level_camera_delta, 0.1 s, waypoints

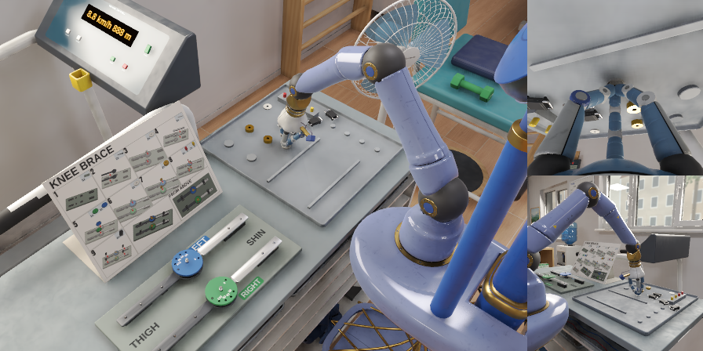R 85 1112 1227, -12 98 17, -99 -11 -9, 0, tips 0 -7 147, 6 3 148, -6 3 148. Base. Camera 1138, 1 72 69, 100 -1 0

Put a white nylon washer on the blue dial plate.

R499491503500501500500t500507497i489494493m512494493 B500500500
